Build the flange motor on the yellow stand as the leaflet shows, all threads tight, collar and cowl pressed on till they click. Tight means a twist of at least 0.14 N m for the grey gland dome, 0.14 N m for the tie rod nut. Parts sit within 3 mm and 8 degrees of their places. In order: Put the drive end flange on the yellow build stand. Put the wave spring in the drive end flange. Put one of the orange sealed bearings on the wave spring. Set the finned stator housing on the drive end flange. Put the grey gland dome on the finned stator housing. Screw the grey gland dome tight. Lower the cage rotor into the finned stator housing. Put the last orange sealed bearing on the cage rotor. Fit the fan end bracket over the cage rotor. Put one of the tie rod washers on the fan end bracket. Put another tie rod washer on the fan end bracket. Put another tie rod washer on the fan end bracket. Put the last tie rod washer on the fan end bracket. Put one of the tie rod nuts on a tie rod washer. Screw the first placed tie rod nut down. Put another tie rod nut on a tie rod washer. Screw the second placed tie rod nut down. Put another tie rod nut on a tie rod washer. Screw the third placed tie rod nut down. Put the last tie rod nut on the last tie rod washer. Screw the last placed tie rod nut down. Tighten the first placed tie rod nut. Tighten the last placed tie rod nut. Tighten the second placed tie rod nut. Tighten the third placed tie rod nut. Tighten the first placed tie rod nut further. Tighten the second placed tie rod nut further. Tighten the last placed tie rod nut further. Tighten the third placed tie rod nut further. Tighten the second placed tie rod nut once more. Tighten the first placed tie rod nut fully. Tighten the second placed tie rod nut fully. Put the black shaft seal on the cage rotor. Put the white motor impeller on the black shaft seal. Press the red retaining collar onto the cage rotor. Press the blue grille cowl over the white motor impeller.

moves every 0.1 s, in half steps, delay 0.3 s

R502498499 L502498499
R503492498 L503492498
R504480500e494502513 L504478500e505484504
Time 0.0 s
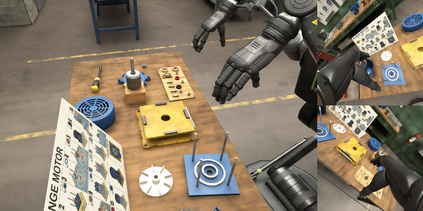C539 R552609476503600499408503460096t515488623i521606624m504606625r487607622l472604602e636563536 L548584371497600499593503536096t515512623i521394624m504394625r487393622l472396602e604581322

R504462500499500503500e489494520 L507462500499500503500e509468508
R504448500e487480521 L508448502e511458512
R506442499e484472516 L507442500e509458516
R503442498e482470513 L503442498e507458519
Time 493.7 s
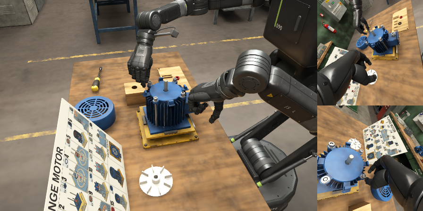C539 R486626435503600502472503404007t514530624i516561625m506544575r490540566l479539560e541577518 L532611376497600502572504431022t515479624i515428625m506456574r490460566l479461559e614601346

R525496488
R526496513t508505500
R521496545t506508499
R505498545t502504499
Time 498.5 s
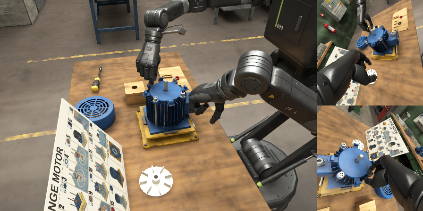C539 R493625439504600502473503404007t515530625i517560625m506544575r490540567l479539560e541577528 L532611376497600503572504431022t515479624i515428625m506456574r490460566l479461559e614601346

R468498468
R508500482i499500500
R524496498t501502499
R530494499
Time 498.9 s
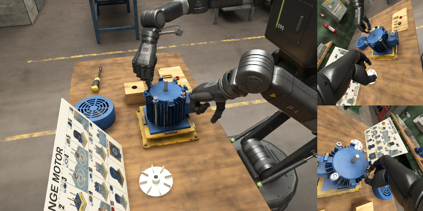C539 R487625435503600502472502404010t515529625i515564626m506544575r490540567l479539560e541577519 L532611377497600502572504430022t515479624i515428625m506456574r490460566l479461559e613601346

R528496489t505502500
R522496485t508504500
R514500501t506507499
R509502523
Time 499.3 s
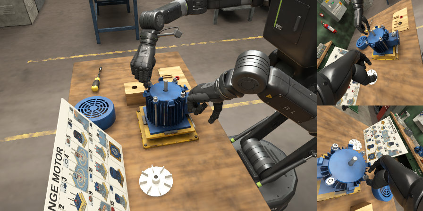C539 R490625435503600502472503404012t511526625i515564626m506544575r490540567l479539560e541577522 L532611377497600502572504431022t515479624i515428625m506456574r490460566l479461559e614601346

R496502530t499500500
R484498521e499492503
R485496511e500494493
Rt499499500
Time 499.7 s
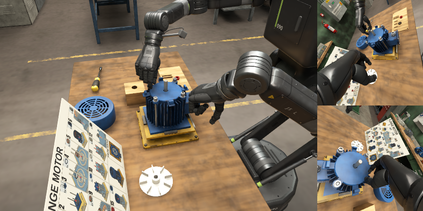C539 R493626435503600502472503404007t517532624i515564626m506544575r490540567l479539560e541577525 L532611376497600503572504431022t515479624i515428625m506456574r490460566l479461559e614601346

hold
hold
R502476503
R502454503
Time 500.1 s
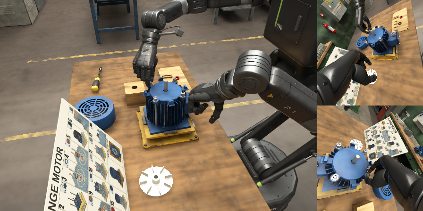C539 R490625437503600502472502404008t516530624i515564626m506544575r490540567l479539560e541577524 L532611376497600502572504431022t515479624i515428625m506456574r490460566l479461559e614601346

R501444502
R503452501
R500468500
R501486502
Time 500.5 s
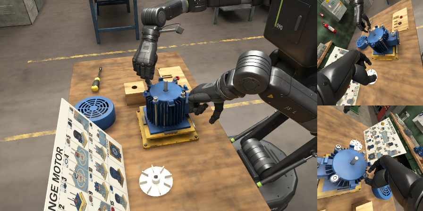C539 R490621437503600502472502404008t515530624i515564626m506544575r490540567l479539560e541575525 L532611376497600502572504431022t515479624i515428625m506456574r490460566l479461559e614601346

hold
hold
hold
Rt499496501i499506501
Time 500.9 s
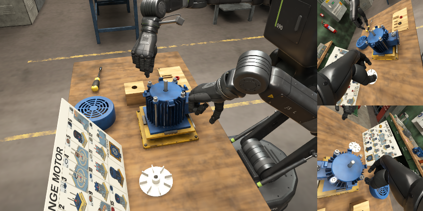C539 R490615437503600502472503404008t515530624i515564626m506544575r490540567l479539560e541572524 L532611376497600502572504431022t515479624i515428625m506456574r490460566l479461559e614601346

Rt499483503i499520502
Rt499468501i499533500
Rt500464498i500534497
Rt501473496i501523496
hold
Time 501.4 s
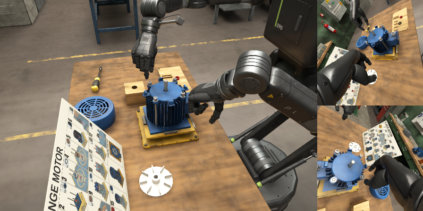C539 R490615437503600502472502404034t514514627i514583628m506544575r490540567l479539560e541572524 L532611376497600502572504431022t515479624i515428625m506456574r490460566l479461559e614601346

Ri501503499
hold
Rt500502501i500497501
R501504502501496502500t500508501i500492501
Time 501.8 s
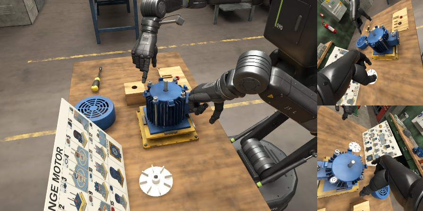C539 R490615437503600502472502404071t515488623i515604624m506544575r490540567l479539560e541572524 L532611376497600502572504431022t515479624i515428625m506456574r490460566l479461559e614601346

R502514503500492504500t500511502i500488501
R501518502501492506500t500514501i500490500
R499518503501492506500
R501518502501490506500i500494490
R501518502501490506500t500501497i500490484
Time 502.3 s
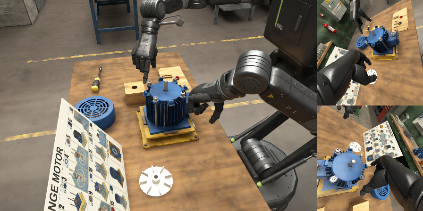C539 R490617437501600502475503403061t515493624i515595627m506544575r490540567l479539560e541573524 L532611376497600502572504431022t515479624i515428625m506456574r490460566l479461559e614601346

R501518502501492506500t500505492i501490483
R499518503501492506500t500511484i501491490
R499518503501490506500t500510484i501490497
R501518502500490504500t500510489i501490500
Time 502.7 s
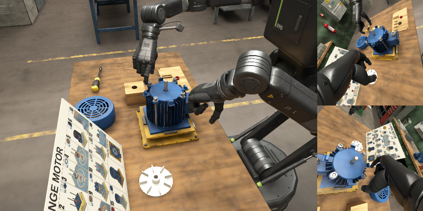C539 R490621437497600503481503402044t515504624i515582617m506544575r490540567l479539560e541575524 L532611376497600502572504431022t515479624i515428625m506456574r490460566l479461559e614601346

R504518502500492504500t501510496i501495500e500506500
R504516502500492504500t502510499i501495500
R502508503t501506499i501498499r500500499
Rt500505498i501491496m500500498r500501498l500500498
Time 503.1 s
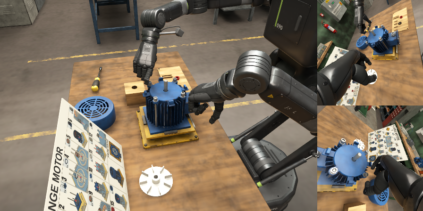C539 R489626437493600504488503401023t516518607i517569608m506544575r490540567l479539560e541578524 L532611376497600502572504431022t515479624i515428625m506456574r490460566l479461559e614601346

Rt500498500i500499500m500500499r500500499l501500500
Rt500501500
Ri499501501m500500501r500500501l500500501
Rt500508497i501492496m500500499r500500499l500500499
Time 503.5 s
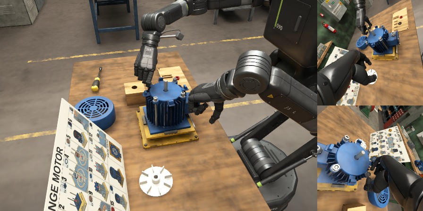C539 R489628437491600504491503400013t517526606i518565607m506544574r490540566l479539559e541578524 L532611376497600502572504431022t515479624i515428625m506456574r490460566l479461559e614601346

Rt500501500i500501500m500500501r500500501l499500500
Rt500501501l500500501
Rr500500501l500500501
hold
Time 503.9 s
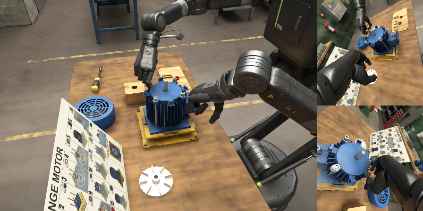C539 R489628437491600504490503400010t517528606i518563606m506543574r490540566l479539559e541578524 L532611376497600502572504431022t515479624i515428625m506456574r490460566l479461559e614601346

hold
hold
R502506503501504502500
R503512505501506502500
R503510505500508500500i500499500
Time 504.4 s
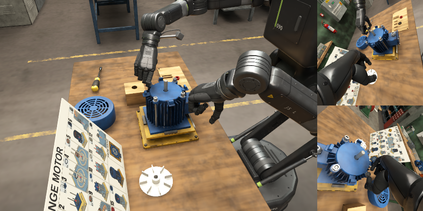C539 R489628437491600504490503400010t517529607i518566607m506543574r490540566l478539560e541578524 L532611376497600502572504431022t515479624i515428625m506456574r490460566l479461559e614601346

R500502504498508501500
R502498503498506501500
R502498503
hold
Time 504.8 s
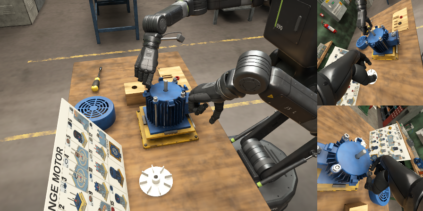C539 R489630437491599504486503401010t517529607i518565608m506543574r490540566l478539560e542579525 L532611376497600502572504431022t515479624i515428625m506456574r490460566l479461559e614601346

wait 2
R501498502t500505500i500495501
R501498502500502500500
R501498502t501501499i500499499
R501498502500502500500t501502498i501498498m500500498r500500498l501500498
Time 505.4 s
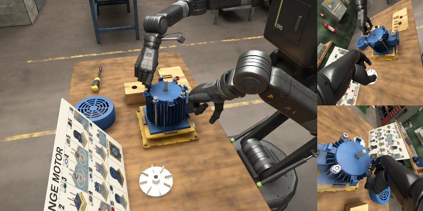C539 R489630437490599504484503401010t517529607i518565608m506543574r490540566l478539560e542579525 L532611376497600502572504431022t515479624i515428625m506456574r490460566l479461559e614601346

Rt501504498i501496497m500500497r500500497l501500497
Rm500500497r500500497
Ri500497499m500500497r500500497l501500497
Rm500500497r500500497
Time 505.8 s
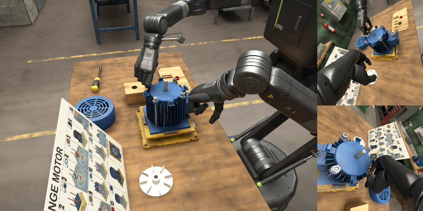C539 R489630437491599504483503401005t518533606i518562607m506544574r490540566l479539560e542579525 L532611376497600502572504431022t515479624i515428625m506456574r490460566l479461559e614601346

Rt500504499i500496499m500500497r500500497l501500497
R502498503500504500500t500505498i501495498m500500497r500500497
R502498503500506500500m500500497r500500497l500500498
R502498503500508500500t500506497i501494497m500500497l500500498
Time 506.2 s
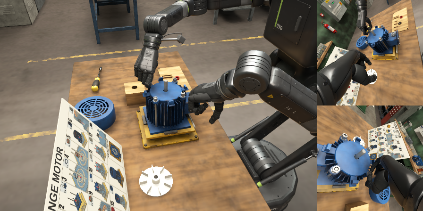C539 R489630437491599504483503401002t518535605i518560607m506544570r490540562l479539556e542579525 L532611376497600502572504431022t515479624i515428625m506456574r490460566l479461559e614601346

R502498503500506500500m500500497r500501498l500501498
R502498503500504500500m500500497
Rm500501498l500501499
Rr499501499l500501499
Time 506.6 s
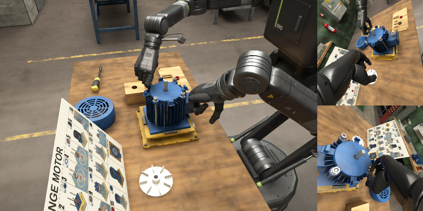C539 R489630437491599505479503402001t517536605i518560607m506544566r491540558l479539553e541578526 L532611376497600502572504431022t515479624i515428625m506456574r490460566l479461559e614601346

hold
Rt501507497i501492497r499501499l500501499
R502498503500504500500t502508496i502491496r500502499
R501498502500506500500
R501500502500508500500t502509496
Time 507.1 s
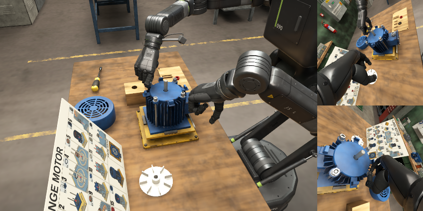C539 R489630437491599505478503403002t517536605i518560607m506545563r490541557l479541551e541578526 L532611376497600502572504431022t515479624i515428625m506456574r490460566l479461559e614601346

R501500502500506500500
R504500502500504500500
hold
hold
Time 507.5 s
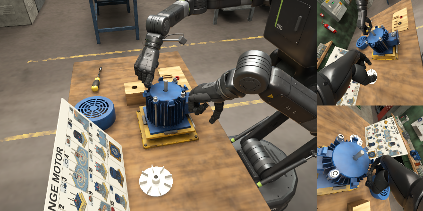C539 R489630437491599505473503404001t518536606i519559607m506545563r490543556l478541551e541578526 L532611376497600502572504431022t515479624i515428625m506456574r490460566l479461559e614601346

hold
R501500502500504500500t501511494i501489494
R501500502500506500500t502512494
R502500503500508500500i502488494
R502500503500508500500
